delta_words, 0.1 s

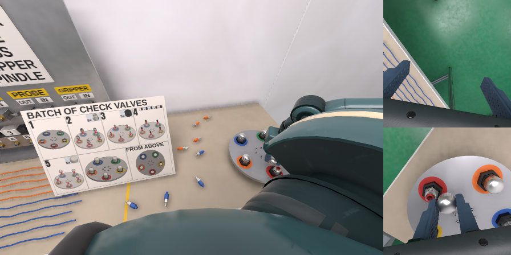R 277 425 276, 0 100 0, -92 -1 39, 27. L -467 267 -149, 0 100 0, -51 0 -86, 110. Base. Head -34 45. Camera 532, 0 70 71, 100 0 0

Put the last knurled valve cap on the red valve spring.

R right 23 down 6 near 12 tipaway 0 close 6 L right 0 B500500500
